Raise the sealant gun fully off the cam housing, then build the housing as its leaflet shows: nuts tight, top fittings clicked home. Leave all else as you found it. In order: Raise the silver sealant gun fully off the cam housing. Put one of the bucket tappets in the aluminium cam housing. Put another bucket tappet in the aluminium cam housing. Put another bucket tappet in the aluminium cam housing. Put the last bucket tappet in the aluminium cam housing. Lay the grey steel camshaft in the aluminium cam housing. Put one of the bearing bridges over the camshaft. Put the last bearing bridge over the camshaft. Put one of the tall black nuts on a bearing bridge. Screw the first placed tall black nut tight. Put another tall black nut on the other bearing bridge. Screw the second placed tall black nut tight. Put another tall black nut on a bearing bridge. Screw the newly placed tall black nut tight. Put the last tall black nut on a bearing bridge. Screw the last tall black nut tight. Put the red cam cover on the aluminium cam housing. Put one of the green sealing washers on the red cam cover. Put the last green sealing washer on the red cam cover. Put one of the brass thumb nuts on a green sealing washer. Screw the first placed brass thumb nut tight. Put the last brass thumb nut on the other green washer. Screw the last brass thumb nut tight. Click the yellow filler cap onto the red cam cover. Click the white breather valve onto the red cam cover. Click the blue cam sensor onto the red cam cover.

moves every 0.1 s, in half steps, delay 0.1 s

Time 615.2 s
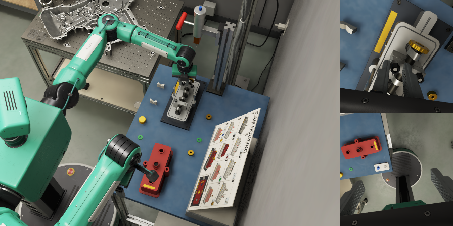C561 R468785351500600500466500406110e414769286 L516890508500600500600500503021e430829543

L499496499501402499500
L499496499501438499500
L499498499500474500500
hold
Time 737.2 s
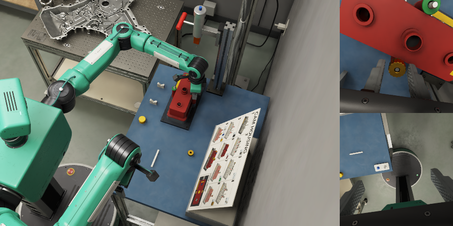C561 R468785351500600500466500406110e414769287 L529883489500600500498500600036e446832533

L497496500500390500500e506496497
L497498500500392500500
L499496499500392500500
L499498499500390500500
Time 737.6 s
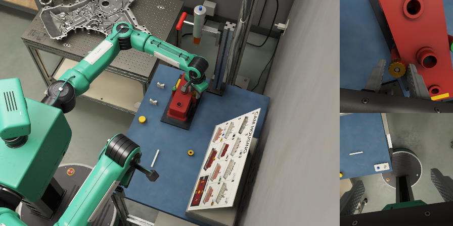C561 R468785351500600500466500406110e414769287 L529883489500600500428500569036e446832533

L497498497500392500500
L496498499500392500500
L496496499501392501500
L497496500500392500500e506498497
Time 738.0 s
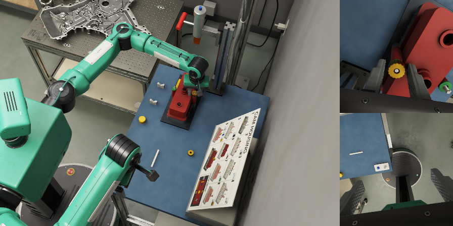C561 R468785351500600500466500406110e414769287 L529883489500600500400500498036e446833533

L499498499500392500500
L499498499500392500500
L497498497500392500500
L497496497500392500500
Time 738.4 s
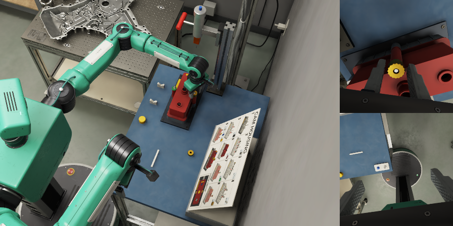C561 R468785351500600500466500406110e414769287 L529883489499600499431499428036e447833533

L497496497500392500500
L499498499500390500500e506496497
L499498499500392500500
L497496500500390500500
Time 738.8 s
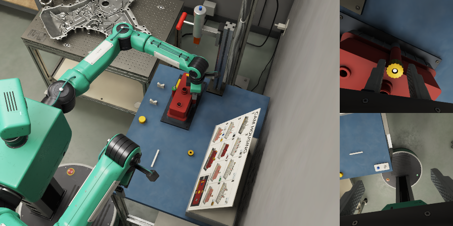C561 R468785351500600500466500406110e414769287 L529883489500600499502499400036e447833533

L496498499500392500500
L497498500500392500500
L497496500500390500500
L497496500500392500500
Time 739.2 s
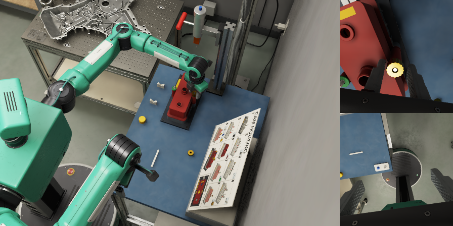C561 R468785351500600500466500406110e414769287 L529883489500600499573500431036e446833533

L497496500501400499500e504494499
L497498500501436499500
L497496497500474500500
hold
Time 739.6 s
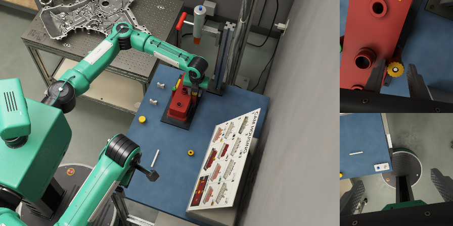C561 R468785351500600500466500406110e414770287 L529883489501600500598499482036e446832533

hold
L497498500499542499464
L497496500499584499500
L497496500500604500500
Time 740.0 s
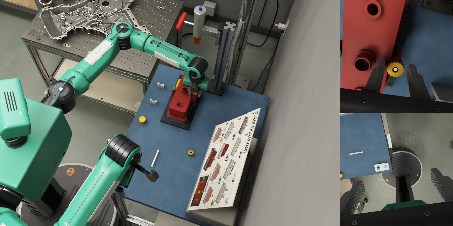C561 R468785351500600500466500406110e414770287 L529883489500600499593499464036e446832533

L496498499501604499500
L497498497501604499500
L499498499500604500500
L500496497500604500500
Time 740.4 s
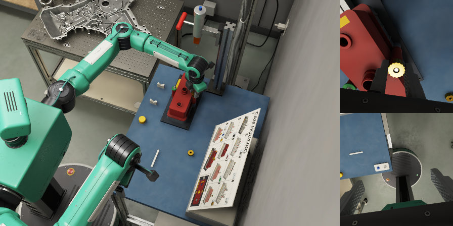C561 R468785351500600500466500406110e414770287 L528883489500600500543500410025e446833533

L499496499500604500500
L499496499500604500500e506494497
L497496497500604500500
L497498497500604500500
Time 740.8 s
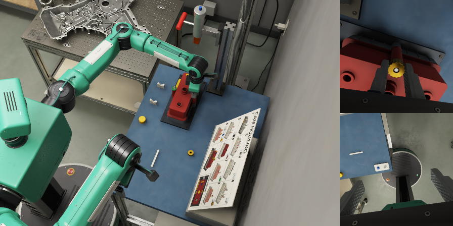C561 R468785351500600500466500406110e414770287 L528883489500600500470499405025e446833533

L497498497500604500500
L497498497500604500500
L496498499500604500500
L496498499500604500500
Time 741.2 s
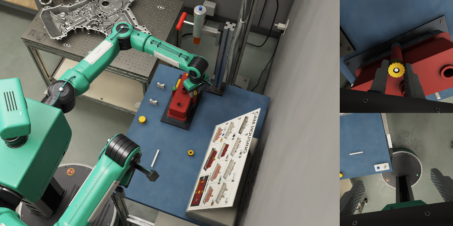C561 R468785351500600500466500406110e414769287 L528883489499600500413499451025e446833533

L496498499500604500500
L496498499500604500500e506496497
L497498497500600500500
L497498497500586500500
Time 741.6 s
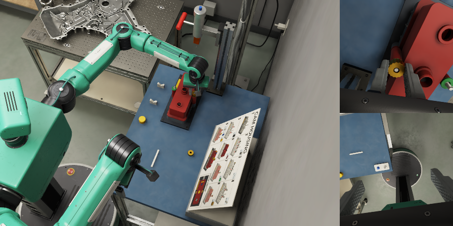C561 R468785351500600500466500406110e414769287 L528883489500600500403500523025e446833533

L496498499500568500500
L496498499500560500500
L496498499500558500500
L496498499500558500500
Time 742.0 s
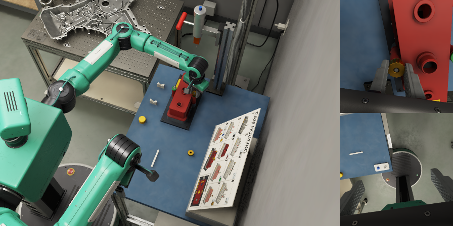C561 R468785351500600500466500406110e414769287 L528883489500600500426500567025e446832533

L496498499500558500500
L496498499500558500500
L496498499500556500500
L496498499500538500500
